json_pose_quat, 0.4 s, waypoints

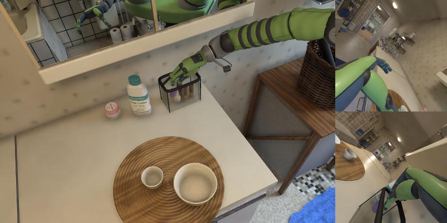R 838 -386 1002, 57 21 -80, 45 74 51, 3, tips 17 25 147, 15 51 144, 6 35 77. L 597 141 1051, 78 -58 -22, -60 -80 -4, 118, tips 15 27 141, 23 -110 144, 6 -110 144. Camera 540 274 1699, 30 -57 -77, -92 -37 -9
{"right": {"position": [0.838, -0.386, 1.002], "rotation": [0.247, 0.305, 0.898, 0.199], "gripper": 0.003, "thumb": [0.017, 0.025, 0.147], "index": [0.015, 0.051, 0.144], "middle": [0.006, 0.035, 0.077]}, "left": {"position": [0.597, 0.141, 1.051], "rotation": [0.184, 0.736, -0.260, 0.597], "gripper": 0.118, "thumb": [0.015, 0.027, 0.141], "index": [0.023, -0.110, 0.144], "middle": [0.006, -0.110, 0.144]}}

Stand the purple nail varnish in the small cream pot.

{"right": {"position": [0.816, -0.383, 1.085], "rotation": [0.296, 0.324, 0.830, 0.344], "gripper": 0.000, "thumb": [0.014, 0.028, 0.146], "index": [0.015, 0.048, 0.143], "middle": [0.007, 0.035, 0.074]}}
